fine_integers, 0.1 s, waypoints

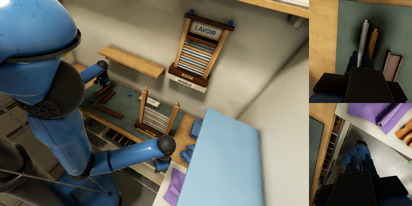R 320 -385 981, 0 0 -100, -58 -82 0, 26. L 512 380 919, 9 29 -95, 27 -93 -26, 19. Base. Camera 39 -481 1696, 59 40 -70, 67 -73 15
32039,-38506,98134,-29929,9490,51,2629,51197,37990,91879,-28298,-3639,-1890,1937,0,0,0

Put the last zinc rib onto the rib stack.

32061,-38525,98131,-29967,9380,32,2629,51297,38298,90913,-28300,-3564,-1908,1937,42,13,-3
